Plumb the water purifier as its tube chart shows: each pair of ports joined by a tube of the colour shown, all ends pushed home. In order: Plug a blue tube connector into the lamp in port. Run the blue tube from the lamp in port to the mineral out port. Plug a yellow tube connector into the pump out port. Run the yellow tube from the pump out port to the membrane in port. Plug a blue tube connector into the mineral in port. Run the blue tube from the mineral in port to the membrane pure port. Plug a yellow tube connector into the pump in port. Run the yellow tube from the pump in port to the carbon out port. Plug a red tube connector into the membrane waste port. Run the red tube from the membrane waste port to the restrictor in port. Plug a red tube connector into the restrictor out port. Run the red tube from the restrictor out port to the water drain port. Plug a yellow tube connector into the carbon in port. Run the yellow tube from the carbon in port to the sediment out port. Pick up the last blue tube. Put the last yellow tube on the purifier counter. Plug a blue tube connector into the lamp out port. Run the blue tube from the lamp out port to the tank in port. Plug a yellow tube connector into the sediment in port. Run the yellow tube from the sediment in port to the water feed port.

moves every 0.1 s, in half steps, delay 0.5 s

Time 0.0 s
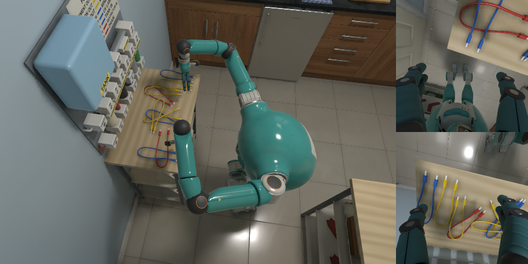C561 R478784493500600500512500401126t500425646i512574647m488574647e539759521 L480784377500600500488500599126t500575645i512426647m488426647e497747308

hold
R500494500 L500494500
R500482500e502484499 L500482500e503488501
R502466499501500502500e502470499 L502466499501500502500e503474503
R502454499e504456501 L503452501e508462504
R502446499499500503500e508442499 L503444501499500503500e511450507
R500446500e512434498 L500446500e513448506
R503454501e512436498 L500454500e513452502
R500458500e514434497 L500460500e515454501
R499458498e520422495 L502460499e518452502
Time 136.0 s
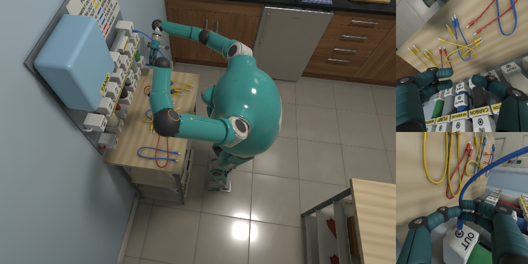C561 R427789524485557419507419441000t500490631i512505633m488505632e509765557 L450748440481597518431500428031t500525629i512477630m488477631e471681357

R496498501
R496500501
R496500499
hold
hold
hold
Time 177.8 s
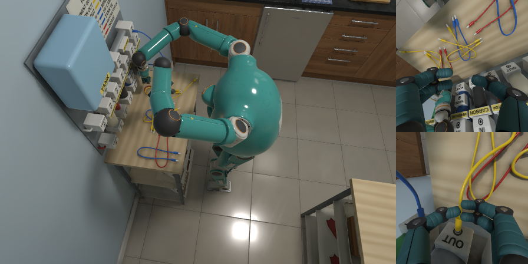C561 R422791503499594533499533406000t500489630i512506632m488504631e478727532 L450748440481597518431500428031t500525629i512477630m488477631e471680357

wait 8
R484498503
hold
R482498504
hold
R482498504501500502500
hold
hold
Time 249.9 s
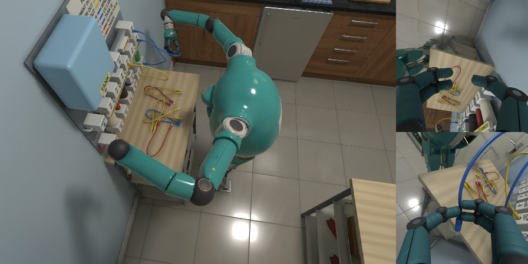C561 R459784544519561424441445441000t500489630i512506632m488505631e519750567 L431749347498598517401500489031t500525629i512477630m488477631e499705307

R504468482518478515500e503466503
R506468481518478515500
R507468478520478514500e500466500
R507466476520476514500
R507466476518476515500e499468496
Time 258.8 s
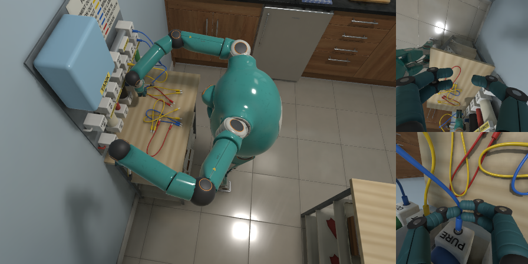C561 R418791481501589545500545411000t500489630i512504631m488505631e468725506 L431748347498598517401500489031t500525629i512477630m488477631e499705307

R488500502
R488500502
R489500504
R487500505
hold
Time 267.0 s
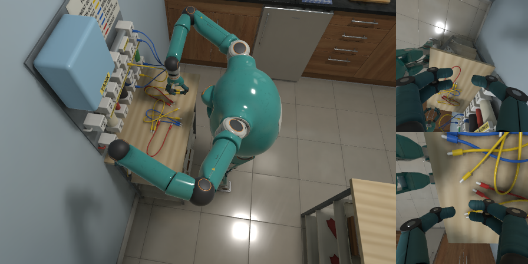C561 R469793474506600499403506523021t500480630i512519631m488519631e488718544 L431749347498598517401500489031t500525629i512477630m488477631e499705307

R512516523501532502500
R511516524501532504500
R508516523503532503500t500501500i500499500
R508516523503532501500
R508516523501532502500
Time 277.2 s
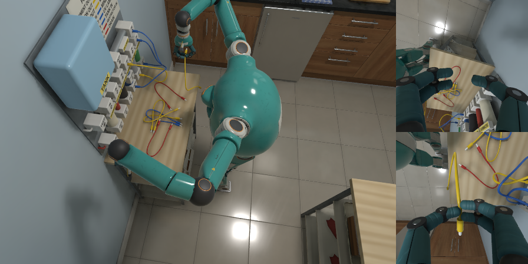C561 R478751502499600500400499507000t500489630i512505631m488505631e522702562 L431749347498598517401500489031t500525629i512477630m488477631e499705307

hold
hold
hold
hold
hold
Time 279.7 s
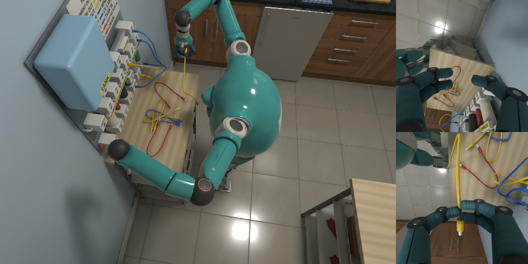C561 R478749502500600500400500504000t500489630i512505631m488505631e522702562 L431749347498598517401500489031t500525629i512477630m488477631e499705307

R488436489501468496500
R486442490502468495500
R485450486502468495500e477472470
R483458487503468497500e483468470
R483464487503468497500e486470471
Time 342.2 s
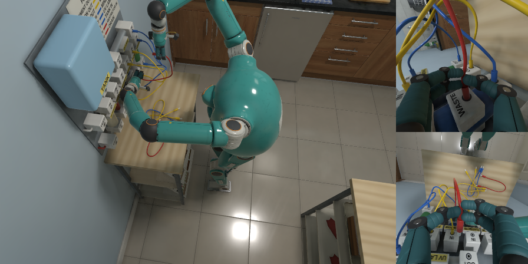C561 R454718471496600499503499400000t500490631i512506632m488505630e507670525 L416771484506547588473586457000t500510629i512494631m488494631e450722372

L510500499
L510502499t500495497i500504498m500505498
L510502499
Lt500494496i500505497m500506497
Lt500493496i500506497
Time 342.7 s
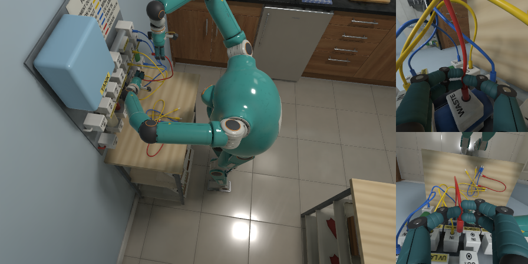C561 R453719471497600499503499400000t500490631i512506632m488505630e507670525 L418771483505546588473586456000t500510630i512494631m488494631e450720370

L507502502
hold
hold
L502500499500500500500
hold
hold
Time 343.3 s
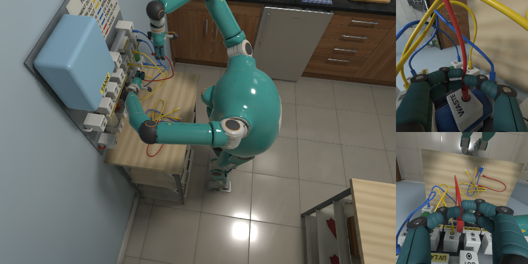C561 R453719471497600499503499400000t500490631i512506632m488505630e507670525 L418771483504546588473586456000t500511630i512494631m488495631e450720369

hold
L500500500
hold
hold
hold
hold
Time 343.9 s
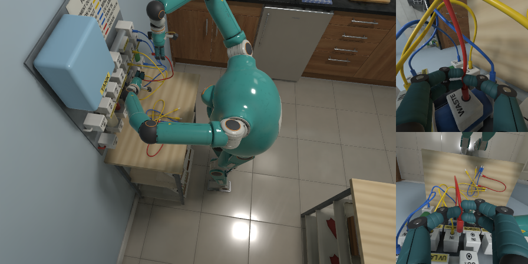C561 R453719471497600499503499400000t500490631i512506632m488505630e507670525 L418771483504546588473586456000t500511630i512494631m488495631e450720370

L504500501t500495496i500503497m500504497
L506502500t500501498i500497498m500497498
L508502499t500506499i500490499m500490499
L506502500499502498500t500508500i500489500m500488500
Lt500508500i500489500m500490500
Lt500504500i500494500
L500500500t500501500i500498500m500498500
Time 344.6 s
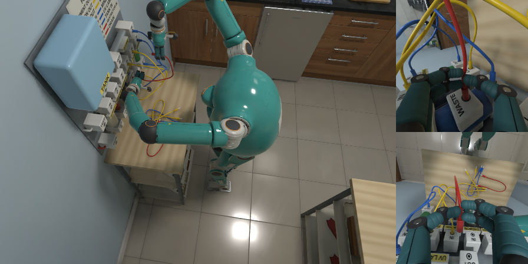C561 R453719471497600499503499400000t500490631i512506632m488505630e507670525 L418771483504546588473586456000t500511630i512494631m488495631e450720369

hold
Lt500503500i500497500m500497500
hold
Lm500497500
hold
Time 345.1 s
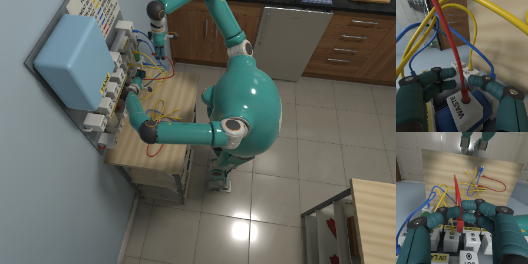C561 R454719471497600499503499400000t500490631i512506632m488505630e507670525 L419771483506547588474586456021t500519629i512481630m488482630e450720370

L499494492498500501500
L500488481
L501480466497502499500
L504478452495504498500
L509476442493504498500
L517480435491506499500t500499500i500501500
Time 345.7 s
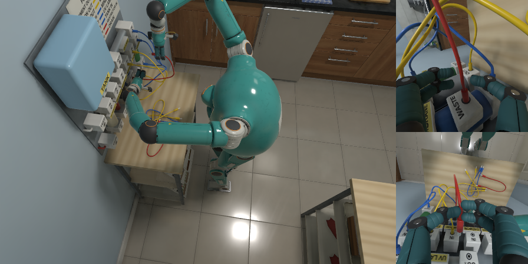C561 R454719471497600499503499400000t500490631i512506632m488505630e507670525 L419771483506547588474586456026t500522629i512479630m488479631e451719369

L523482433489508498500
L530482434488508496500m500501500
L532484436486510496500
L532488436485512499500
L532492436483514500500
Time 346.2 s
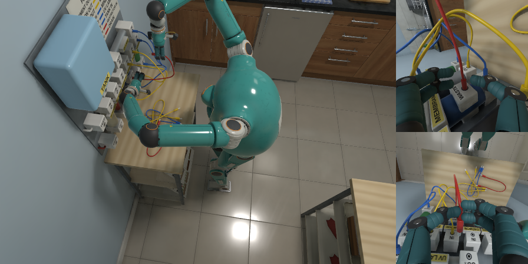C561 R454719471497600499503499400000t500490631i512506632m488505630e507670525 L420765471508551586473584453026t500522629i512479630m488479631e454712359

L532496436482516502500
L532500434480520503500t500499500i500501500m500501500
L530504434480522505500t500497499i500502499m500503499
L529506437479522507500t500499500i500501500m500501500
L529510439477524508500
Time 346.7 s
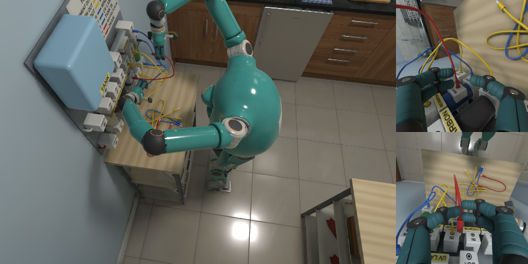C561 R454719471497600499503499400000t500490631i512506632m488505630e507670525 L428762452516561578470578445025t500521629i512479630m488480630e461702348

L527512444479526507500t500501501i500500501
L526516448480526509500
R496502495498500501500 L524516453481524511500
R491504486496502501500 L522514460482526510500i500501500
R486508477492502501500 L519516470484528510500
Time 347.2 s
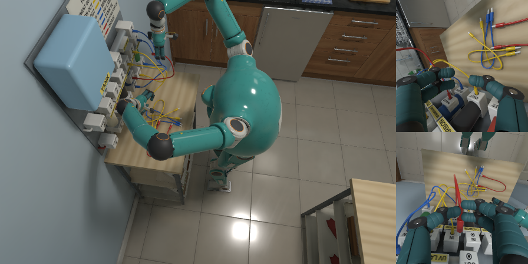C561 R454719471497600499503499400000t500490631i512506632m488505630e507670525 L437763433525575561455565439022t500520629i512481630m488482630e467696342

R479510471490502501500 L517518477485528512500
R475514466488502502500 L517518481488526513500e504484511
R473516461486502503500 L517518483490526514500
R473518461484502503500 L517518483490528514500
R473520461485502505500i500494496e481510490 L517522483490530514500t500499500
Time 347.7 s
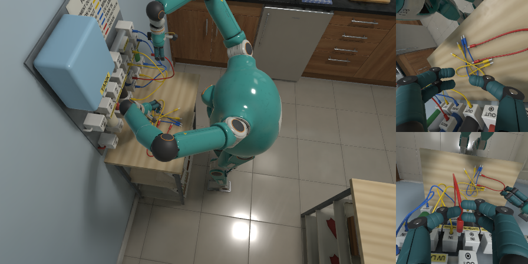C561 R452719469496600497502497400000t500490631i512506632m488505630e505671524 L443767420530587540434549443022t500520630i512481631m488481630e470693340

R471522461487502505500 L516524484493528515500
R471524461486502503500 L516524486495528515500
R473522461484502503500 L515522488493528515500
R472526463484502503500e480514492 L515528488492528513500
R473528465486502503500 L512528492492528513500
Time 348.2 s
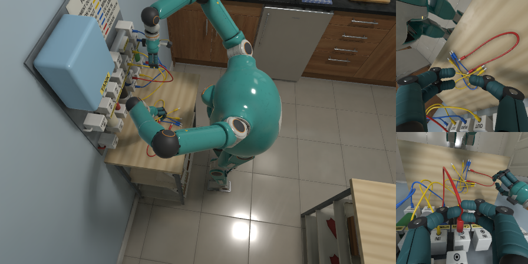C561 R445724459493599485500485401000t500490631i512506632m488506630e500674521 L448772414526594523416534458022t500520630i512481630m488481630e470690342

R477530464486502503500 L512530492492528513500
R479536465488502502500 L512534492492528513500m500501500
R479532465489502504500 L508530493493528515500
R479534465489502504500 L505528496495526515500
R478536468491500503500e480518486 L503526497496522512500
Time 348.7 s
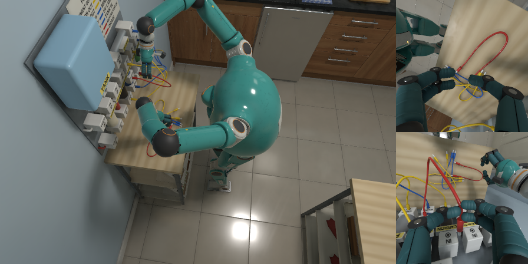C561 R437730448490595472499472404000t500490631i512506631m488506630e494678518 L452780410517598511404519481021t500519629i512481630m488481630e471689344

R473534471491500503500 L504522499496518508500
R466532476490502501500 L502514499496512506500
R462528484492502501500 L502510499497506503500
R462516494492502503500
R468506499
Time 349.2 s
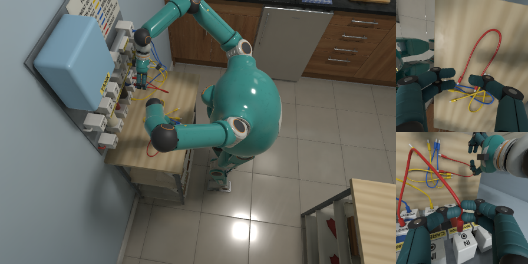C561 R431740438487592462499461408000t500490631i512506631m488506630e488684515 L454788408505600502400505506021t500519630i512481630m488482630e469688348

R479502501496500501500
R487502500
Re501496496
hold
hold
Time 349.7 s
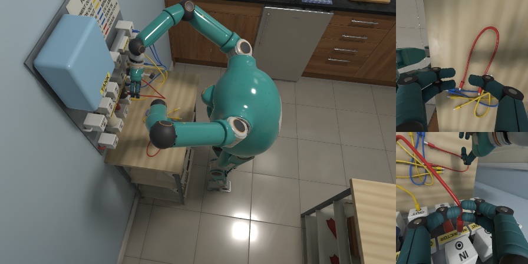C561 R421746433485588455498455411000t500490631i512506631m488506630e482691513 L454791407502600499401502514021t500519630i512481630m488482630e468688350

hold
hold
hold
hold
R498500501
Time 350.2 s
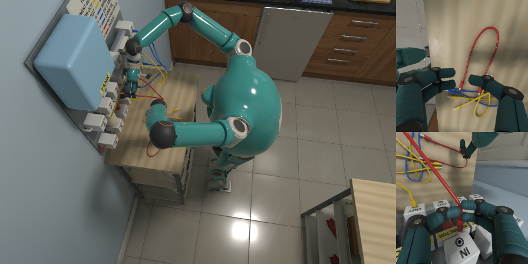C561 R419747433485588454499453411000t500490631i512506631m488506630e481691512 L454791407502600499401502514021t500519630i512481630m488482630e468689350

R494498502
R492498501502500499500
R490498501
R490498501
R490500501500502500500
R490500501
R490498501
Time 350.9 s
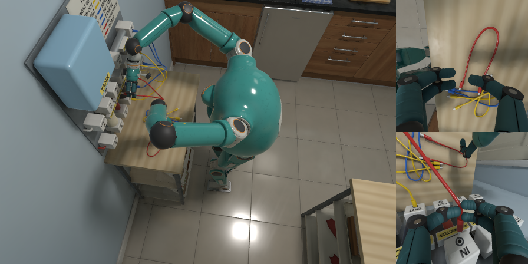C561 R418746434485588454499454411000t500490631i512506631m488506630e481691511 L454791407502600499401502514021t500519630i512481630m488482630e468689350

R491498499
R491500499
R492502501
R492500503
R492500503
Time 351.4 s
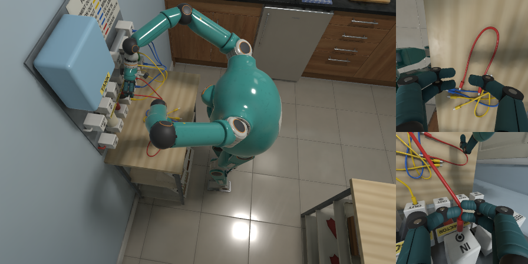C561 R415746434484588455498454411000t500490631i512506631m488506630e480693510 L454791407502600499401502514021t500519630i512481630m488482630e468689350

R494500500
Rt500507496
R498500501t500507495
hold
hold
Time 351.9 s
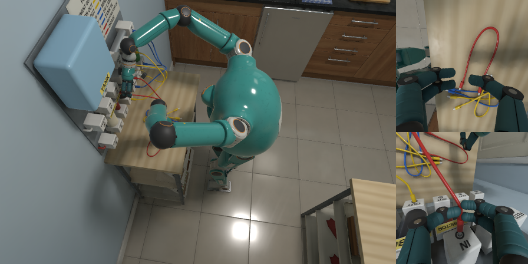C561 R413746435484588455498454411000t500490631i512506631m488506630e479694509 L454791407502600499401502514021t500519630i512481630m488482630e468688350

hold
hold
hold
hold
R494498502
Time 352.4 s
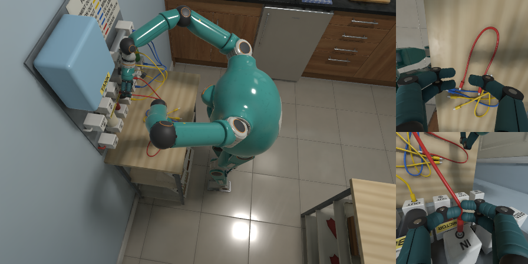C561 R413746434484588455498454411000t500490631i512506631m488506630e479694509 L454791407502600499401502514021t500519630i512481630m488482630e468689350

R490498501
R488498502
R487498505
R485498505
hold
R489500504
R485500505
R483500506
R483500506
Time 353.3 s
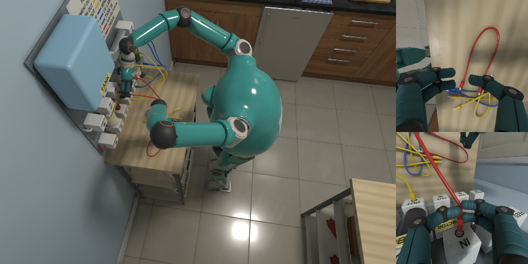C561 R412746435485588455498454411000t500490631i512506631m488506630e478695508 L454791407501600499401502514021t500519630i512481630m488482630e468688349

R483500506500502500500
R481500507
hold
hold
R481502507
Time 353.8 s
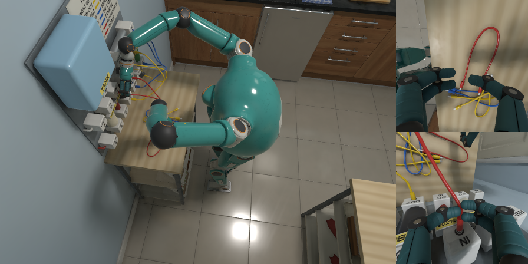C561 R411745435485588455498454411000t500490631i512506631m488506630e478695507 L455791407501600499401502514021t500519630i512481630m488482630e468689350

R479502507
hold
hold
hold
hold
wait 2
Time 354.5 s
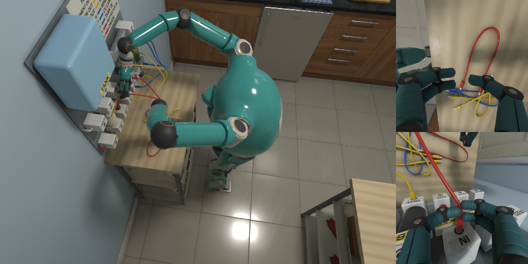C561 R411745435485588455498454411000t500490630i512506631m488506630e478696507 L455791407501600499401501514021t500519630i512481630m488482630e468689350

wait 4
R478502510
hold
R478502510
hold
R484502508
R482502509
hold
R480504509
R479504507
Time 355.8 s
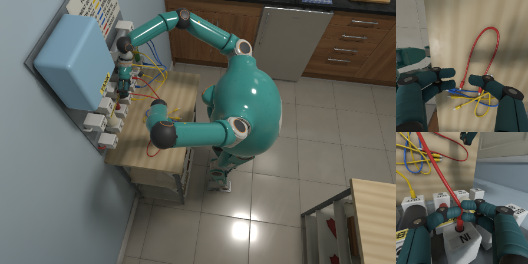C561 R410745435485588455498454411000t500490630i512506631m488506630e477696507 L454791407501600499401502514021t500519630i512481630m488482630e468689350

hold
R477504506
hold
hold
R477502508
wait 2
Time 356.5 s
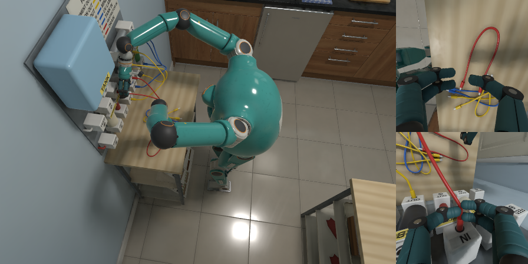C561 R410745435485588455498454411000t500490630i512506631m488506630e477696506 L455791407501600499401501514021t500519630i512481630m488482630e468689350

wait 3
R479502507
R489502506
R499502504
R505502502
R509502501
R511502500
R510502499t500506496i500495497m500496498
hold
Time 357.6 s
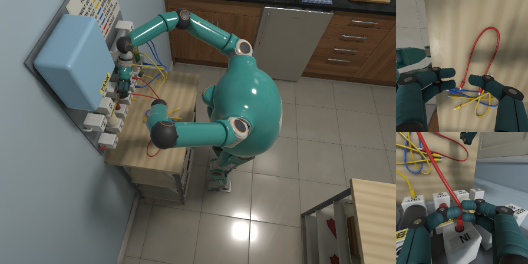C561 R410745435484588455498454411000t500490630i512506631m488506630e478695508 L454791407501600499401502514021t500519630i512481630m488482630e468689349

R506502498t500507496i500494497m500495498
Rm500495497
hold
hold
R502500499500500500500
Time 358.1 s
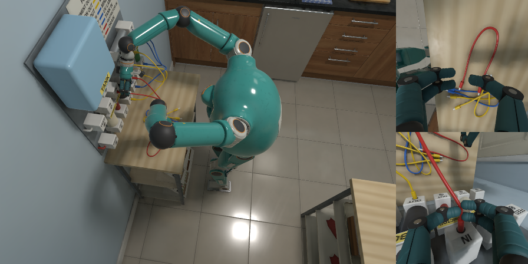C561 R411745436484588455497454411000t500490630i512506631m488506631e478695509 L454791408502600499401502514021t500519630i512481630m488482630e468688349

hold
hold
hold
R500500500
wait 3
R500500500
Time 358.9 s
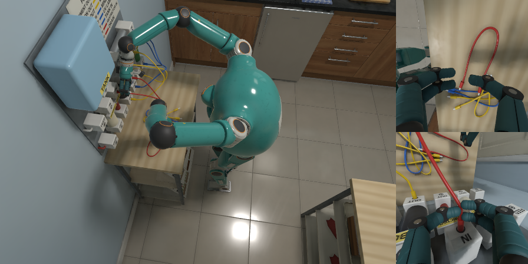C561 R411745436484588455497454411000t500490631i512506631m488506631e478695509 L454791407502600499401502514021t500519630i512481630m488482630e468688349

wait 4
R502500499t500506496i500495497m500496498
R506502500t500500497i500502498m500503499
R506502500t500494499i500509499m500509500
Rt500492499i500511499m500511500
Rt500492500i500511500m500511500
Rt500495500i500506500m500506500
Rt500498500
hold
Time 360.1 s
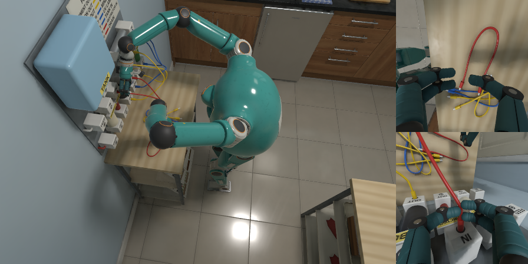C561 R411745436484588455497454411001t500489630i512507631m488507630e478695509 L454791407502600499401502514021t500519630i512481630m488482630e468688350

Rt500497500i500503500m500503500
hold
hold
hold
R503494501501500497500
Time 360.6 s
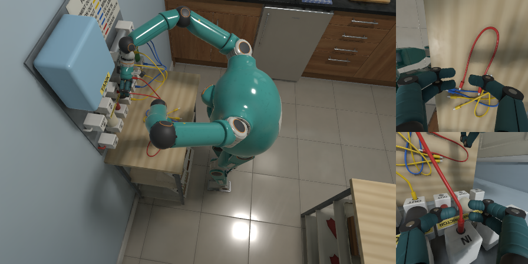C561 R411745436484588455497454411020t500481629i512518630m488518630e478695509 L454791407502600499401502514021t500519630i512481630m488482630e468689350

R506480506
R514466514502502499500
R521458524504504499500
R531454534508504497500
R539456539509506497500e534460524
R547458543509506497500m500499500
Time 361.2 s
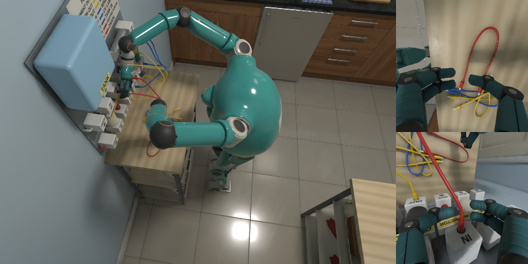C561 R412744436485588456497455411026t500478629i512521630m488521630e479694509 L454791407502600499401502514021t500519630i512481630m488482630e468689350

R552462545509508495500
R553474549511510494500t500501500i500499500
R555480548513512493500e543468531
R557488548512514492500t500502500 L499502504500502500500
R559494547512514492500t500503499i500498499m500498499 L500506511500504500500
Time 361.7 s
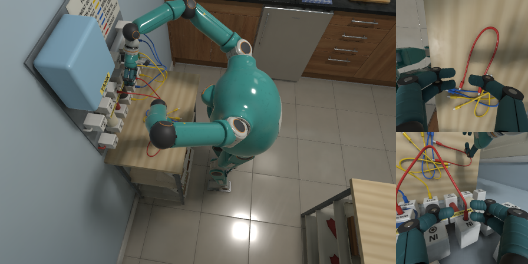C561 R422731445484591462492461408026t500478629i512521630m488521630e487685516 L454791407501600499401502514021t500519630i512481630m488482630e468688350

R558498551514516491500t500501500i500499500m500499500 L500512519500508500500i500501500
R558498551513518489500t500502499i500498499m500498499e544480527 L500518525500510500500
R558502550511520490500t500499500i500500501m500500501 L500524530499512498500
R560504549511522490500t500502500i500498500m500498500 L501528532499514498500
R559504547511520490500t500500501i500500501m500500501 L501532532500514500500t500499500
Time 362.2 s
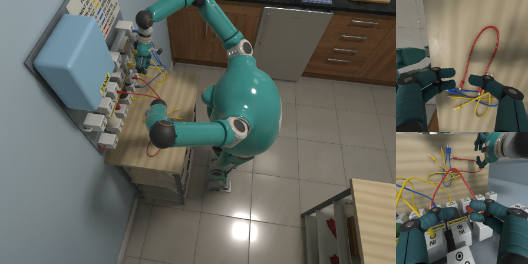C561 R437727459487596474478471407023t500480629i512520630m488520630e499678526 L454792409502600499401502516021t500519630i512481630m488482630e467689351

R559508547513520489500t500502499i500498499m500498499 L500536530500514500500
R556512544511518490500t500499501i500500501m500500501 L501538527500512500500
R549510538508516493500e523510530 L500540523502510499500
R538510529506512494500t500499501i500500501m500500501 L498538520502508499500
R524508521506508494500 L499534515500506500500
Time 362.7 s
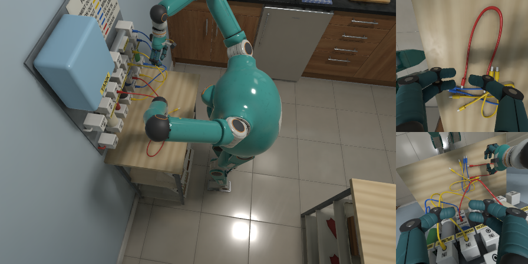C561 R454728473492599486459484410020t500481629i512518630m488518630e511674534 L454799417502600498404503527020t500519630i512482630m488482630e462693360

R513506512505506496500 L501528510500506500500i500501500m500501500
R506502504 L500518506
L499510503
L500504500
hold
